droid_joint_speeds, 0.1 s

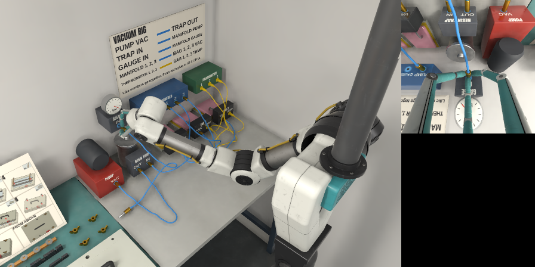R joints 38 -6 -29 79 -13 -76 -25, 798 -38 231, 73 -5 -68, 40 84 37, 11, tips 0 -13 199, 12 7 200, -8 4 199. Torso joints 532. Base. Camera -149 555 1101, 51 -57 -64, -74 -67 0

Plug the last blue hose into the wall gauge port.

[0.04, 0.00, 0.01, -0.07, 0.02, 0.03, 0.00, 1.00, 0.000, 0.000, 0.000, 0.000, 0.000, 0.000, 0.000, 0.000, 0.000, 0.000, 0.000, 0.000, 0.00]
